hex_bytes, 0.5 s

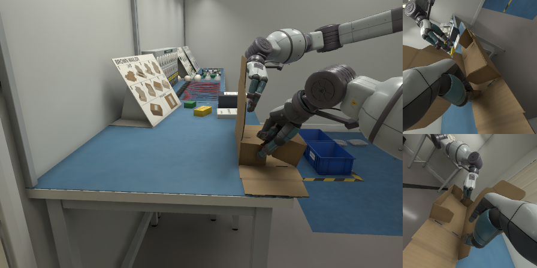R 177 223 951, -25 94 -24, -8 -27 -96, 23, tips 21 27 153, 22 88 155, 9 54 92. L 165 288 690, -53 84 -2, 5 1 -100, 0, tips 20 -50 152, 25 -66 154, 9 -56 78. Base. Camera 332, 0 32 95, 100 0 0

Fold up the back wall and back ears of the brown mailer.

56B51E9825D183D87EE987FF8507EF80F78F7F08007FF7EC80A7FB805800800800FFA800800800800800800800800800800800800
